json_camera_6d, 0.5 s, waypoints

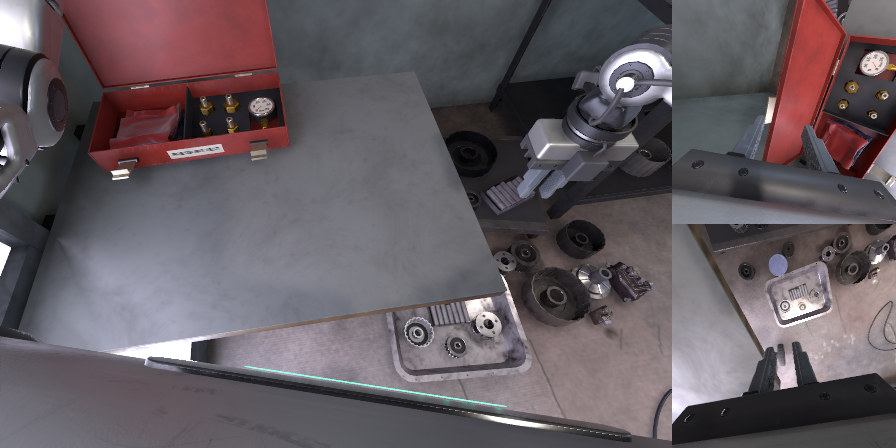R 313 -55 510, 0 50 87, 100 2 -1, 24. L -297 -404 498, -8 -1 100, 16 99 2, 52. Base. Head 8 60. Camera 495, 0 -50 -87
{"right": {"position": [0.313, -0.055, 0.510], "rotation": [0.021, -0.868, 0.497, 1.000, 0.019, -0.010], "gripper": 0.024}, "left": {"position": [-0.297, -0.404, 0.498], "rotation": [0.983, -0.165, 0.082, 0.163, 0.986, 0.020], "gripper": 0.052}, "base": [0.000, 0.000, 0.000], "head": [0.138, 1.047]}

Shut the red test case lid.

{"right": {"position": [0.312, -0.055, 0.510], "rotation": [0.021, -0.868, 0.497, 1.000, 0.019, -0.010], "gripper": 0.024}, "left": {"position": [-0.299, -0.412, 0.511], "rotation": [0.983, -0.166, 0.080, 0.164, 0.986, 0.031], "gripper": 0.034}, "base": [0.000, 0.000, 0.000], "head": [0.138, 1.047]}
